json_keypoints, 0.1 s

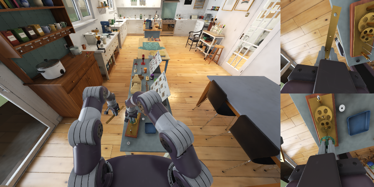R 447 70 140, 0 0 -100, -16 -99 0, 11. L 518 233 123, 0 0 -100, -55 -83 0, 18. Base. Camera 26 2 868, 72 0 -70, 0 -100 0
{"right": {"points": [447.6, 69.9, 259.8, 449.7, 85.3, 139.8, 444.7, 54.6, 139.8]}, "left": {"points": [518.2, 232.6, 243.4, 507.3, 217.0, 123.4, 528.2, 248.5, 123.4]}, "base": [0.0, 0.0, 0.000]}

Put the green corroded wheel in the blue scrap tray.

{"right": {"points": [446.0, 52.7, 260.8, 447.8, 65.8, 140.8, 443.6, 40.1, 140.8]}, "left": {"points": [518.2, 232.7, 244.2, 510.2, 221.6, 124.2, 525.1, 244.0, 124.2]}, "base": [0.0, -0.1, 0.000]}
